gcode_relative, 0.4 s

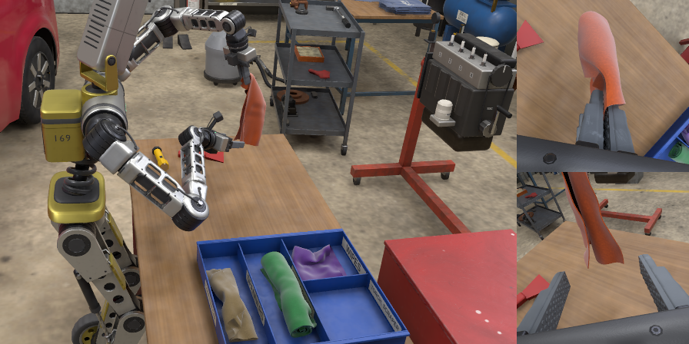R 459 63 230, 74 57 -36, 61 -79 0, 73. L 511 136 416, 27 9 -96, 50 -86 6, 3. Base. Camera 67 -1705 1130, 24 84 -49, 97 -23 7

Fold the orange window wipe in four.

T1 G91 G1 X30.0 Y20.7 Z-7.9 A0.1 B-0.4 C-1.1 S70.3
T2 G91 G1 X0.0 Y0.0 Z0.0 A0.0 B0.0 C0.0 S0.0
